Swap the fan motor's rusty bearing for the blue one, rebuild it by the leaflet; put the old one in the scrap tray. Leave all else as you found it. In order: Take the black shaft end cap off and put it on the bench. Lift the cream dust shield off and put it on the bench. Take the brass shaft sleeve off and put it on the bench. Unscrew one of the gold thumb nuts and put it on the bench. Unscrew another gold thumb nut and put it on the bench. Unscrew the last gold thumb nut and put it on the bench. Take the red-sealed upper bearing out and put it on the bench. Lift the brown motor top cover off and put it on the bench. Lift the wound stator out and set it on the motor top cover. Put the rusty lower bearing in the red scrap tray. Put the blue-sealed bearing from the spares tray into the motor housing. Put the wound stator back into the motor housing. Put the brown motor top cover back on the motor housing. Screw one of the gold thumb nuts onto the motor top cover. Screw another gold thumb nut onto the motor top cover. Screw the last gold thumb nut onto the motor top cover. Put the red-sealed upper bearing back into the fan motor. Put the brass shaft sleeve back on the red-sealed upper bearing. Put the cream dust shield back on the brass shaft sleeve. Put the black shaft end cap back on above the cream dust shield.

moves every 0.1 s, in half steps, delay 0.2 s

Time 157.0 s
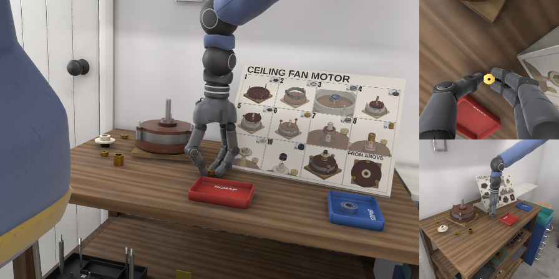C515 R506582484500600500589500546015t500477676i515514678m485515678e570436419

Rt500488500i500517500m500516500
R497498499t500491500i500515500m500514500
hold
Rt500501500i500506500
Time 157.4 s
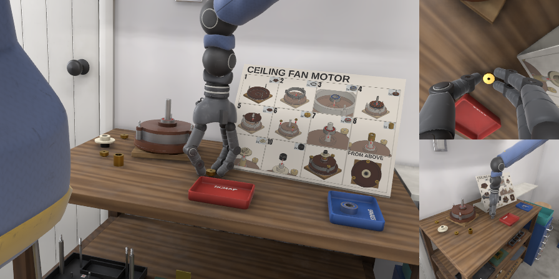C515 R506582484500600500589500546036t500468676i515526678m485526678e570436419

R499494498500502500500t500498500i500508500m500505500
R497476499500512500500i500508500
R495454503500530500500i500503500
R488446514500558500500i500499500e509506492
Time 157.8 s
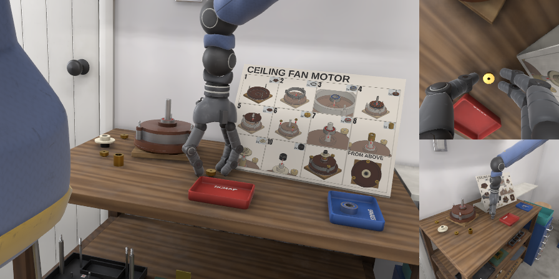C515 R506580484500600500590500543046t500466676i515535678m485533678e570435419

R479446524500582500500
R475450531500592500500
R469450535499594498500
R468450536499592498500e478498522
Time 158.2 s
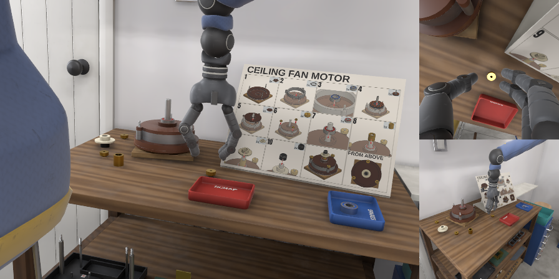C515 R503570488500600500600500497047t500465676i515535678m485534678e571435417

R468450540500592500500e477498523
R468450540500594500500e475500524
R465452539500594500500
R465454539500594500500
